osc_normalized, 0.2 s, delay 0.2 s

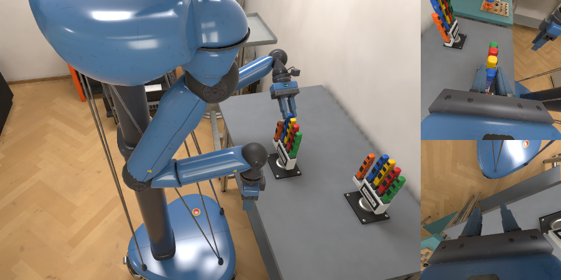R 200 -231 926, 0 0 -100, 26 97 0, 42. L 434 24 1039, 0 -82 -57, -100 0 0, 22. Base. Camera -39 -733 1770, 15 68 -72, 98 -22 1

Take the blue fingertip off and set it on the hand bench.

[0.000, 0.000, 0.000, 0.000, 0.000, 0.000, 0.10, 0.002, 0.024, 0.090, 0.000, 0.000, 0.000, 0.99, 0.000, 0.000, 0.000]
